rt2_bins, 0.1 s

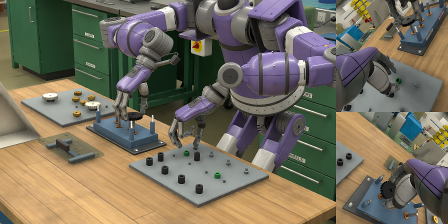R 521 55 94, 0 0 -100, 100 1 0, 49, tips 15 13 124, 24 77 125, 6 77 125, -10 44 55. L 468 239 53, 2 -1 -100, -87 50 -3, 31, tips 15 -24 125, 24 -70 126, 6 -70 125, -10 -40 66. Base. Camera 1408 1310 662, -59 -73 -34, -78 63 1

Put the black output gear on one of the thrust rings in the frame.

0 128 128 124 128 127 128 164 128 128 128 128 128 128 128 128 128 128 128 128 128 128 128 128 128 128 171 128 128 128 128 128 128 128 128 128 128 128 128 128 128 128
